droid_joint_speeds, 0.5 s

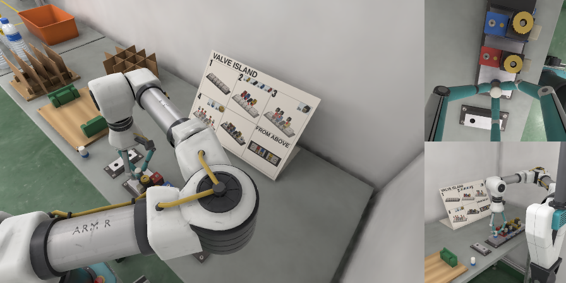R joints 102 44 -96 120 -86 87 95, 394 -95 77, 0 0 -100, -94 33 0, 17, tips 0 -14 199, 14 7 199, -13 8 199. Torso joints 312. Base. Camera 215 -532 696, 51 42 -75, 65 -76 2

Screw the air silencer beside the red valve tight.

[0.10, 0.00, -0.06, 0.01, 0.04, -0.03, 1.65, 0.99, 0.000, 0.000, 0.000, -0.002, 0.000, 0.000, 0.002, -0.003, 0.000, -0.012, 0.000, 0.000, 0.000]
